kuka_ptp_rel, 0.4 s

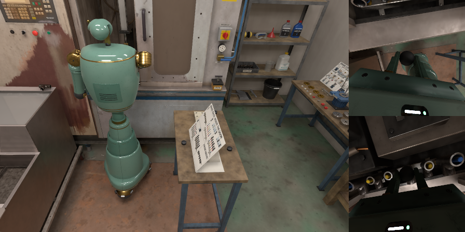R joints 61 -7 -65 62 65 -106 93, 542 56 1059, 35 -1 -94, -3 -100 0, 37. L joints 0 11 -20 136 68 -145 63, 327 157 1040, 31 -12 -94, -37 -93 0, 37. Torso joints 495. Base. Camera -1440 -399 1991, 79 -4 -61, -3 -100 3

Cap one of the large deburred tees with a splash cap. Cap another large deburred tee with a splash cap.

R: PTP_REL {A1 -0.53, A2 -0.07, A3 -0.45, A4 -0.73, A5 -0.97, A6 1.48, A7 -0.66}
R: GRIP(27.1)
L: GRIP(0.2)
